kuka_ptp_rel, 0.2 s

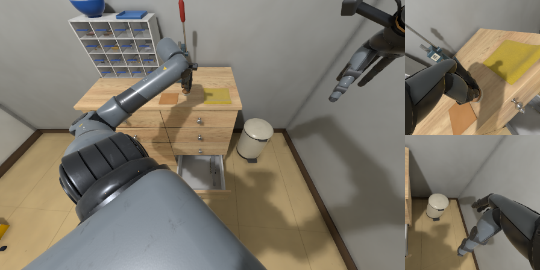R joints 101 45 -59 85 -107 93 -121, 567 23 1058, 0 0 -100, 100 0 0, 96, tips 17 -13 122, 29 106 124, 6 107 125, -18 107 121. L joints -10 65 21 116 46 -82 44, 488 538 865, 1 -1 -100, -84 -54 -1, 3, tips 17 -35 123, 24 -49 124, 6 -61 124, -13 -51 121. Torso joints 497. Camera 104 53 1245, 44 44 -78, 71 -71 0

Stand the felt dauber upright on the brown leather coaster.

R: PTP_REL {A1 0.00, A2 -0.07, A3 -0.02, A4 -0.09, A5 -0.02, A6 -0.02, A7 -0.04}
L: PTP_REL {A1 -4.16, A2 -2.08, A3 5.59, A4 -1.03, A5 -0.21, A6 0.10, A7 -2.86}
L: GRIP(0.1)
L: SET_thumb({thumb_x 0.4, thumb_y -1.1, thumb_z 0.1})
L: SET_index({index_x 0.0, index_y 1.2, index_z -0.6})
